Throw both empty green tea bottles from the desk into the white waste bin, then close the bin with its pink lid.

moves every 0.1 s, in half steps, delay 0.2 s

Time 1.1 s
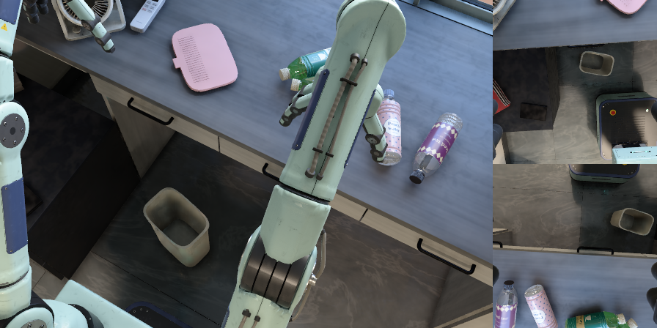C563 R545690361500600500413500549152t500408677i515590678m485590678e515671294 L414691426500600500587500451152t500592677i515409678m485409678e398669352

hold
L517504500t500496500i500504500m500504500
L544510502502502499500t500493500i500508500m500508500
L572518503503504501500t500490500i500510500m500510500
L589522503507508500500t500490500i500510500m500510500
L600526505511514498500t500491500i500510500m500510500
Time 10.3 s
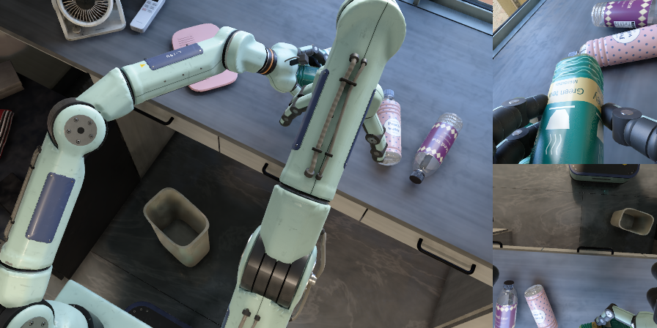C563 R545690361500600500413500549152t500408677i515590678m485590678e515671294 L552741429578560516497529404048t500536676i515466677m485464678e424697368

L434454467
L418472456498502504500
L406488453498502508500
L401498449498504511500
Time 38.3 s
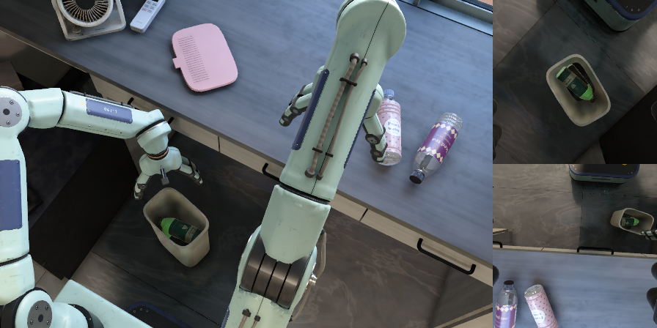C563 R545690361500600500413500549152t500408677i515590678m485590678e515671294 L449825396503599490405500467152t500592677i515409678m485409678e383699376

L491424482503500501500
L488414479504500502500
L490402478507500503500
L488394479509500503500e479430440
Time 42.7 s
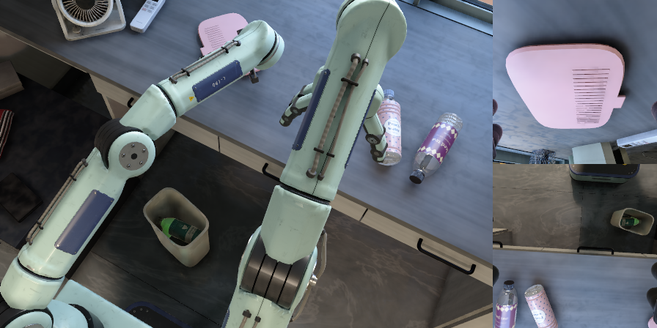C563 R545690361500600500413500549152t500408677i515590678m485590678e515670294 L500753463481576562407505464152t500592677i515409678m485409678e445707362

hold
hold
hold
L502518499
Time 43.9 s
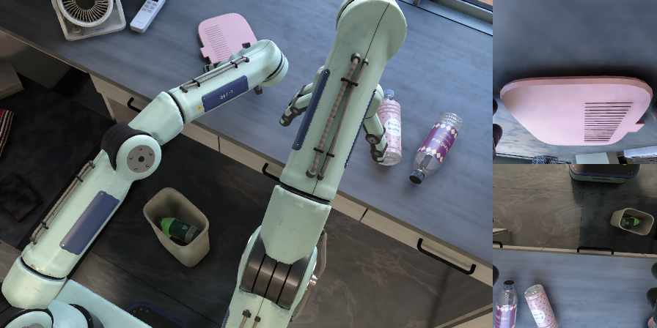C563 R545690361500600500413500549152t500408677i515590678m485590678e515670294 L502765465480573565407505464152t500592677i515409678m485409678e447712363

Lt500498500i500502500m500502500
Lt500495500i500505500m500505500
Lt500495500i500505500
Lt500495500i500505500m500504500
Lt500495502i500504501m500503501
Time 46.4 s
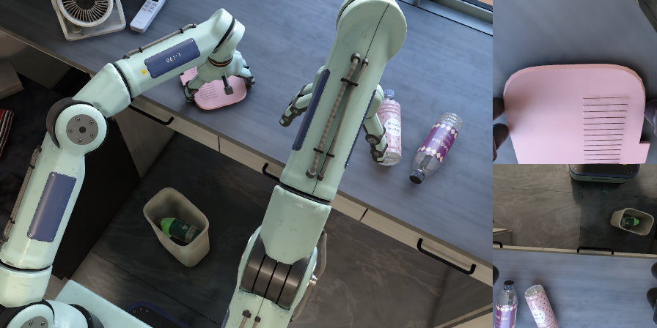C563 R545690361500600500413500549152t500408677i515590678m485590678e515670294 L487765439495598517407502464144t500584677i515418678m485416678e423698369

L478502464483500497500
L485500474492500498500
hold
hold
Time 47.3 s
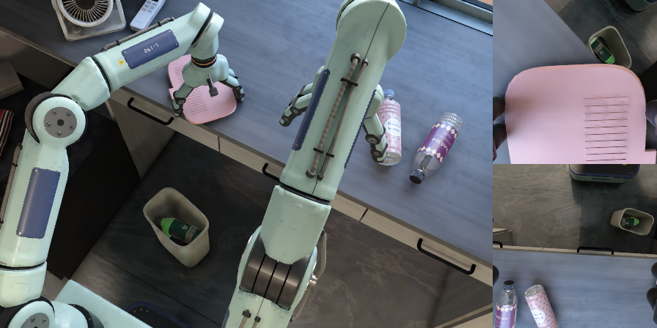C563 R545690361500600500413500549152t500408677i515590678m485590678e515670294 L481765429500600500407500464142t500583677i515420679m485417678e414695371

Lt500483503i500511502m500515503
Lm500516503
Lt500482504i500512503m500517504
L500498500
L500488500t500480504i500513503m500518504
L500474500e503500498
L498456497t500478504i500515503m500520504
L497446495
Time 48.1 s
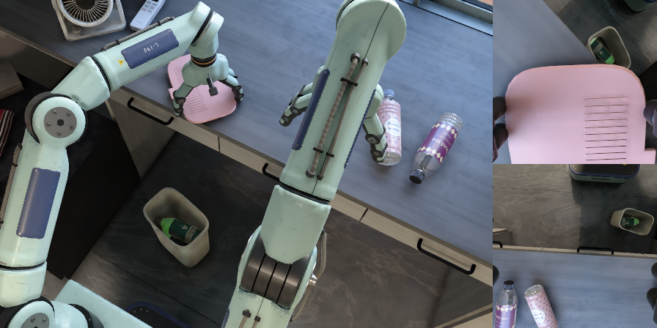C563 R545690361500600500413500549152t500408677i515590678m485590678e515670294 L481764429500600500407500464141t500582677i515421679m485418678e414695371

L493438490t500476504i500516503m500521504
L490436485
L487440480t500474504i500517503m500522504
L487452477
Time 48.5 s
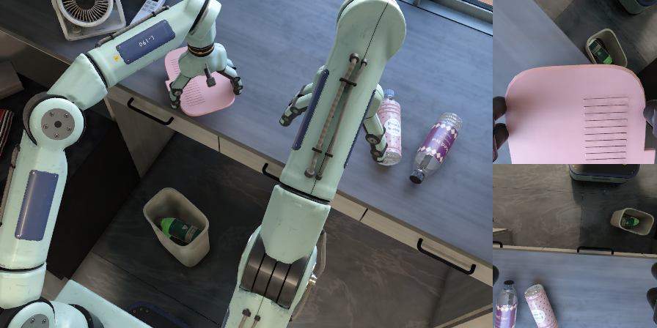C563 R545690361500600500413500549152t500408677i515590678m485590678e515671294 L480752428500600500407500464140t500582677i515421679m485418678e414692369

L492472484t500472504i500518503m500524504
hold
Lt500471504i500520503m500526504
Lt500470504
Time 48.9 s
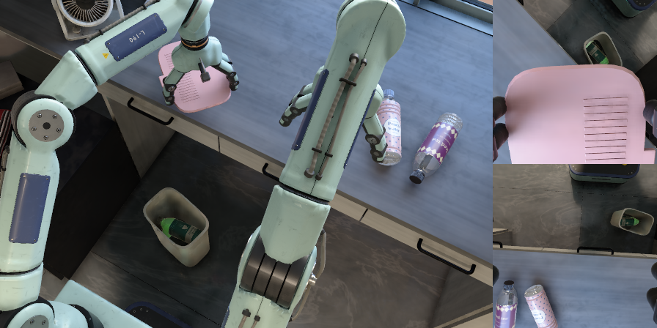C563 R545690361500600500413500549152t500408677i515590678m485590678e515671294 L478744424500600500407500464140t500582677i515421679m485418678e412686365

hold
L493492490500498500500
L482478469
L470472448500498500500
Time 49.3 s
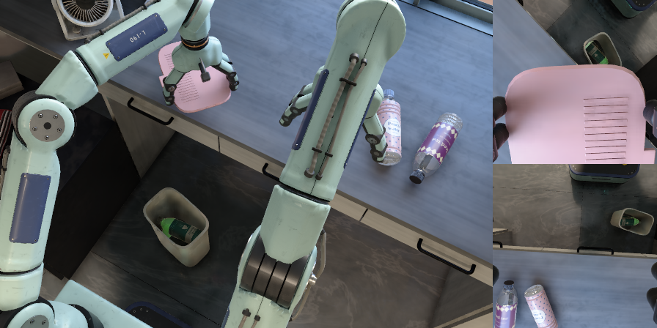C563 R545690361500600500413500549152t500408677i515590678m485590678e515671294 L478744424500600500407500464140t500582677i515421679m485418678e412686365

L461482435500496500500e428452471
L455498429500494500500t500469504i500520503m500527504e421454469
L450510423500494500500e421454461
L449518416500494500500e427456455
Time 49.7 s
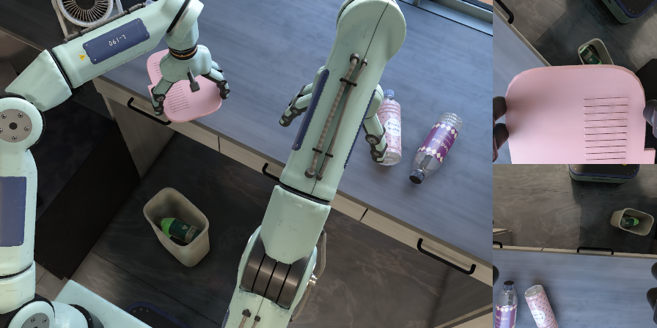C563 R545690361500600500413500549152t500408677i515590678m485590678e515671294 L471741413500600500408500462140t500582677i515421679m485418678e402678361

L449526414498492501500e432458452
L449530414498490501500e438462448
L449538414498490501500
L450548418498492501500
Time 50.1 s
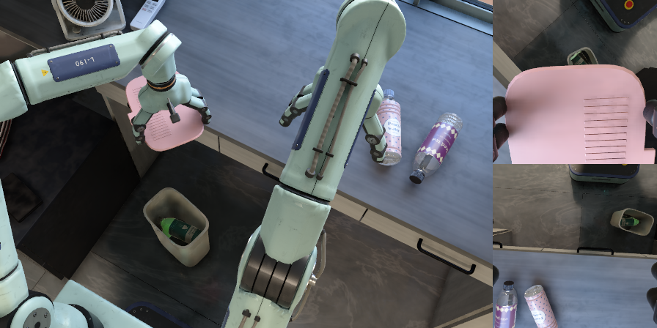C563 R545690361500600500413500549152t500408677i515590678m485590678e515671294 L460745396500600501410500457140t500582677i515422679m485418678e386669352

L455562426498492501500
L460576437500490500500
L470590455500490500500
L479600473500490500500
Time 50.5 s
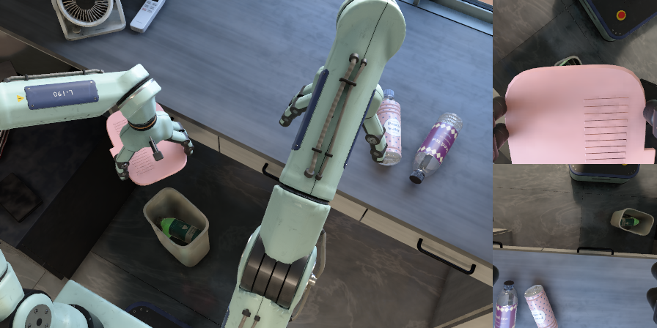C563 R545690361500600500413500549152t500408677i515590678m485590678e515671294 L450757380499600501413500451140t500582677i515422679m485418678e376662341

L492606488498492501500
L500608500500492500500e514538560
L506606508500490500500
L506606513500490500500
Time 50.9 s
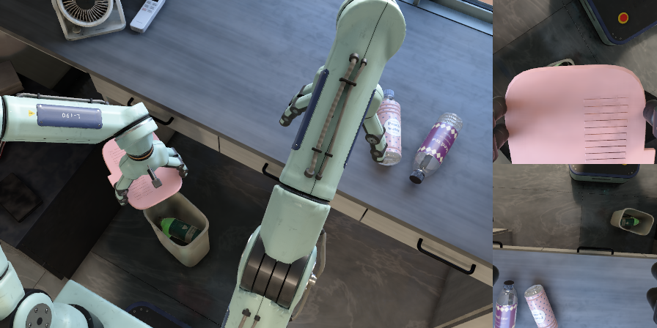C563 R545690361500600500413500549152t500408677i515590678m485590678e515671294 L447778375499600501416499445140t500582677i515422679m485418678e375664343

L509606518502490499500
L511606519502492499500
L509606520502492499500
L510604522503490501500e536566560
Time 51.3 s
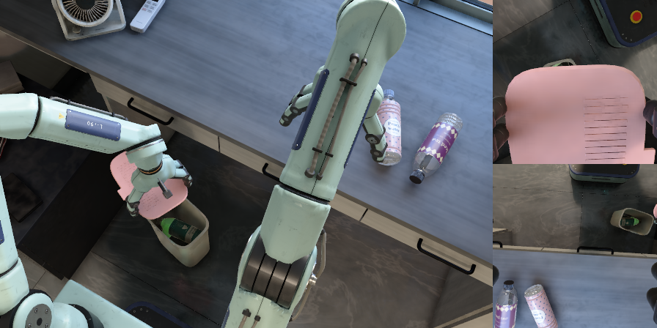C563 R545690361500600500413500549152t500408677i515590678m485590678e515671294 L448801378499600500421499439140t500582677i515422679m485418678e381674357

L511604524503490501500
L511606524502490499500
L511606524502492499500
L510604522503492501500
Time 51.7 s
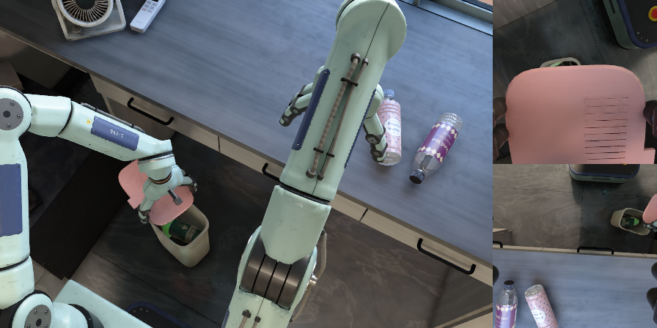C563 R545690361500600500413500549152t500408677i515590678m485590678e515670293 L451823382498600500425499434140t500582677i515422679m485418678e389688370

L509604520504492499500
L509606520504490499500e534582533
L508606519503492501500
L509606518503494501500
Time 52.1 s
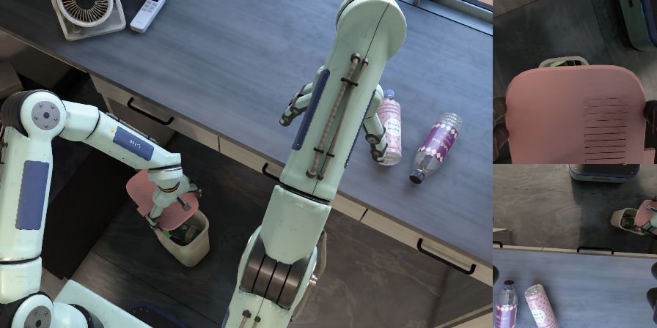C563 R545690361500600500413500549152t500408677i515590678m485590678e515670294 L453846386498600501429499429140t500582677i515422679m485418678e398704379

L508602516502496499500t500468504i500519503
L506594513502496499500
L503580512
L504564509
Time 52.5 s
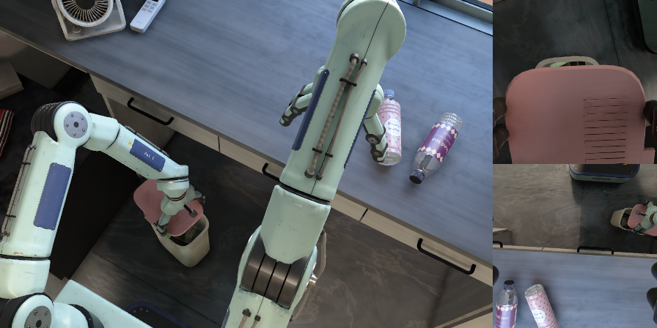C563 R545690361500600500413500549152t500408677i515590678m485590678e515671294 L454868389498600500433499426139t500582677i515422679m485418678e405723385

L502538506
hold
hold
hold
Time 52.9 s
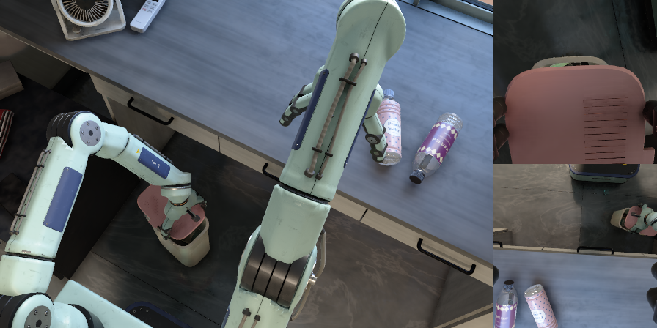C563 R545690361500600500413500549152t500408677i515590678m485590678e515671294 L455880390498600501433499426139t500582677i515422679m485418678e409735386

hold
L501518502503500501500e504520502
L504540502
L504560502502500503500
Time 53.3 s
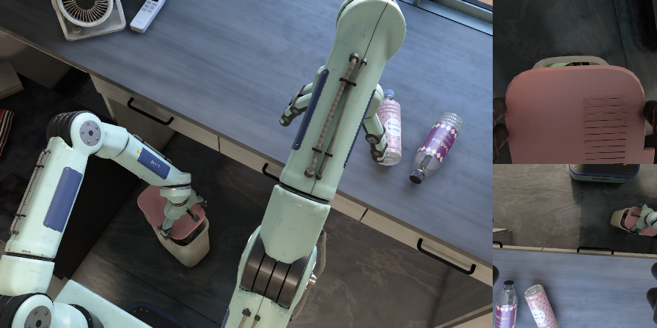C563 R545690361500600500413500549152t500408677i515590678m485590678e515671294 L455880390498600502433500426139t500582677i515422679m485418678e409735386

L504566502
L503566501
L500558500503500501500
L500546500i500518502
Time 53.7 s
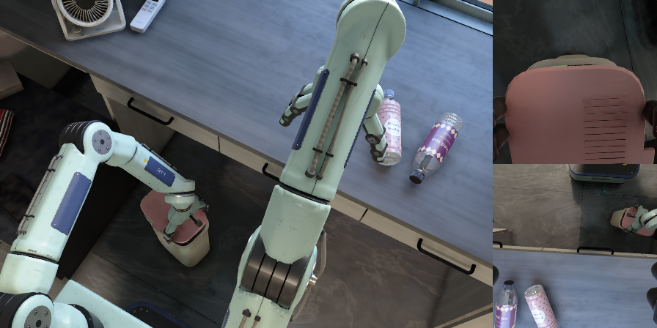C563 R545690361500600500413500549152t500408677i515590678m485590678e515671294 L456892391496600502433499426139t500582677i515422679m485418678e413745386

L501532502
L498518501
hold
hold
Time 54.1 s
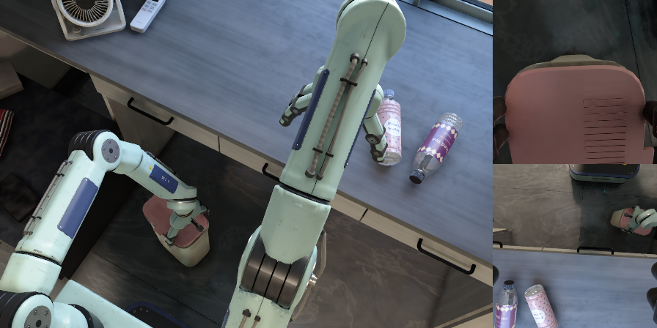C563 R545690361500600500413500549152t500408677i515590678m485590678e515671294 L456901391496600503433500426139t500582677i515422678m485418678e415754385

hold
L502504499501500502500
L502508499502500503500
L502510499502500503500
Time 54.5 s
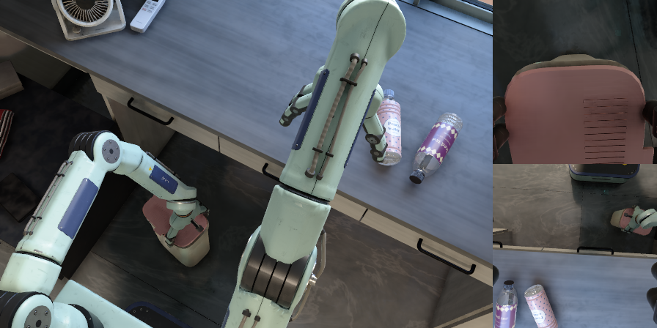C563 R545690361500600500413500549152t500408677i515590678m485590678e515671294 L456902391496600504433500426139t500582677i515421678m485418678e415754385

L500508500
hold
hold
hold
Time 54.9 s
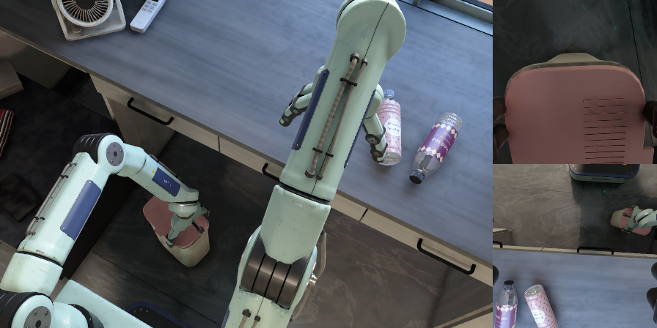C563 R545690361500600500413500549152t500408677i515590678m485590678e515671294 L456904391495600505433500426139t500582677i515421678m485418678e417756384

Lt500484503i500509502m500514503
Lt500499500i500500501m500500501
Lt500501500i500499500m500499500
hold
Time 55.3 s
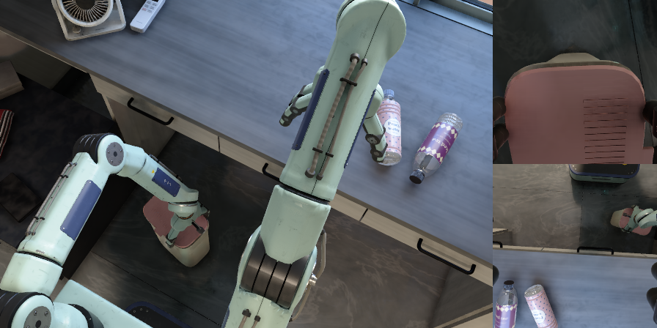C563 R545690361500600500413500549152t500408677i515590678m485590678e515671294 L456904391495600505433500426140t500582677i515421678m485418678e417756384

Lt500501500i500501500m500501500
Li500499500m500499500
Lt500504500i500495500m500495500
Lt500506501i500490500m500494501
Lt500507500i500491500m500495500
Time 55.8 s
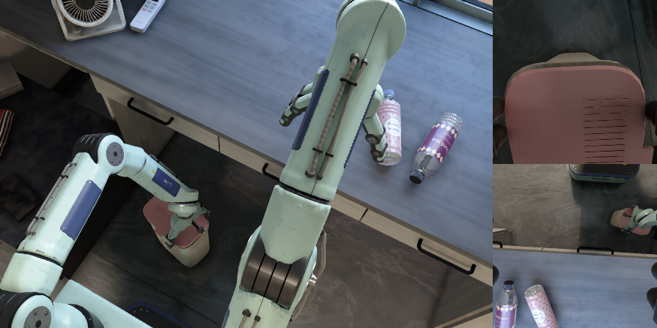C563 R545690361500600500413500549152t500408677i515590678m485590678e515671294 L456904391495600505433500426145t500585677i515419678m485416678e417756384

Li500496500
hold
hold
L502492499
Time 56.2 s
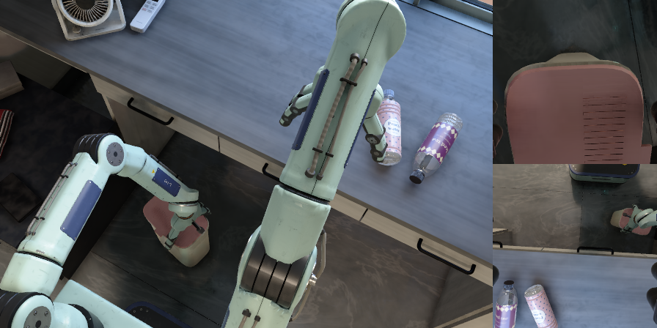C563 R545690361500600500413500549152t500408677i515590678m485590678e515671294 L456904391494600505433500426152t500592677i515410678m485409678e417756384

L501474497
L504454495
L511440491e495448503
L519428482e498440501
L528420474
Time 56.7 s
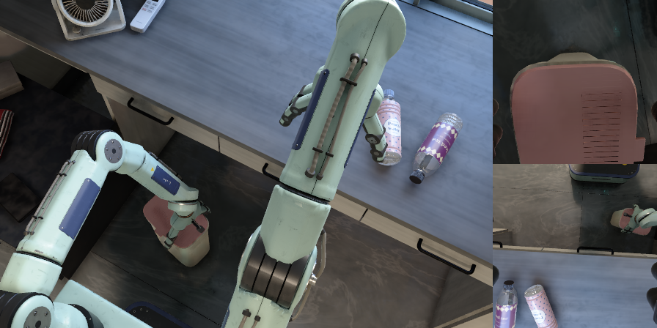C563 R545690361500600500413500549152t500408677i515590678m485590678e515671294 L456899390495600505433500426152t500592677i515410678m485409678e417751385

L537416465
L547420459
L548428456
L548438456
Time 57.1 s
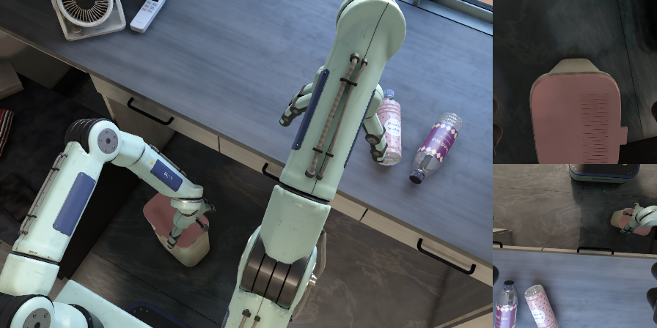C563 R545690361500600500413500549152t500408677i515590678m485590678e515671294 L462882385495600505433500426152t500592677i515410678m485409678e419737384

L540452463
L536464471
L524478479
L511490491
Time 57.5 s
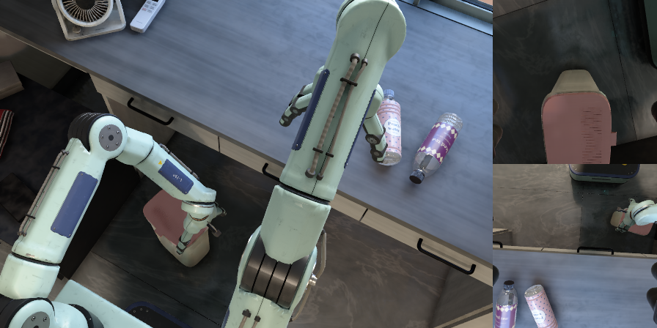C563 R545690361500600500413500549152t500408677i515590678m485590678e515671294 L471869377495600505433500426152t500592677i515410678m485409678e425727380

hold
hold
hold
hold
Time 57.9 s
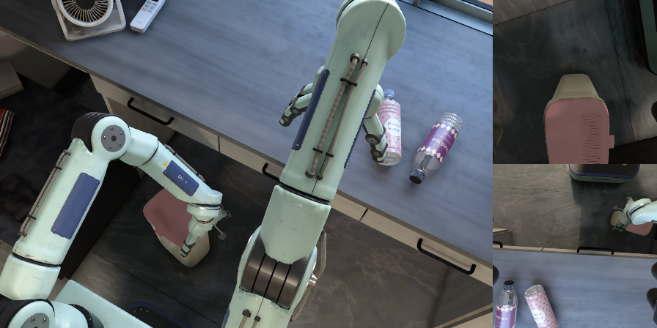C563 R545690361500600500413500549152t500408677i515590678m485590678e515671294 L474866374494600505433500426152t500592677i515410678m485409678e427725379

hold
hold
hold
hold
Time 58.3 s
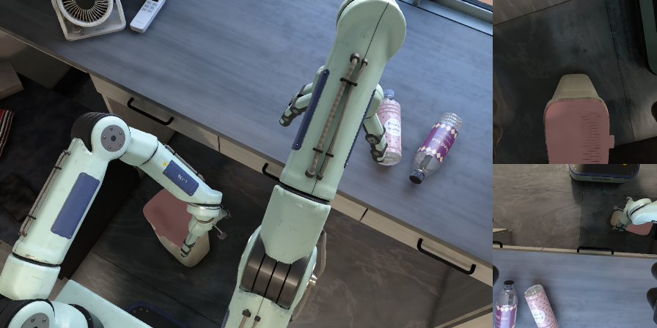C563 R545690361500600500413500549152t500408677i515590678m485590678e515671294 L474866374494600505433500426152t500592677i515410678m485409678e427725379

hold
hold
hold
hold
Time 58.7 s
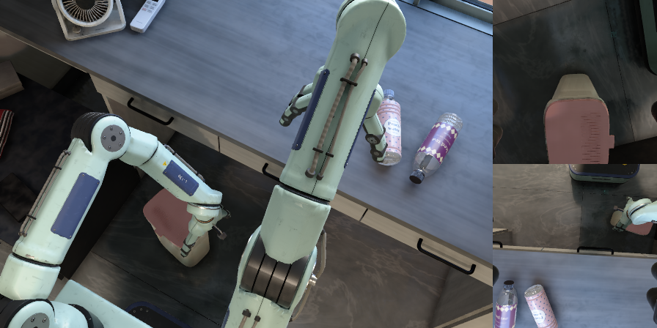C563 R545690361500600500413500549152t500408677i515590678m485590678e515671294 L474866374494600505433500426152t500592677i515410678m485409678e427725379

done
